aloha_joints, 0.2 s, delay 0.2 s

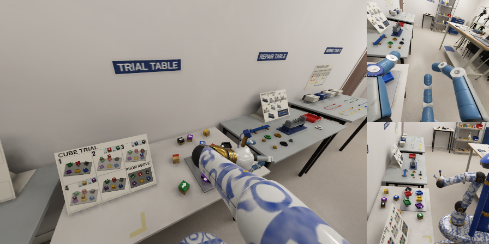R joints 6 -21 6 138 -74 81 -136, 280 -234 330, 1 -96 -27, -95 7 -29, 54, tips 0 -70 147, 15 9 147, -15 9 147. Torso joints 388. Base. Camera 28 130 677, 84 -20 -50, -23 -97 0
[0.100, -0.367, 0.106, 2.417, -1.296, 1.420, -2.375, 0.38, 0.000, -0.070, 0.147, 0.015, 0.009, 0.147, -0.015, 0.009, 0.147, 0.388, 0.000, 0.000, 0.000]

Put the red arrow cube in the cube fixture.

[0.055, -0.299, 0.116, 2.288, -1.081, 1.354, -2.250, 0.38, 0.000, -0.070, 0.147, 0.016, 0.009, 0.148, -0.016, 0.009, 0.148, 0.388, 0.000, 0.000, 0.000]
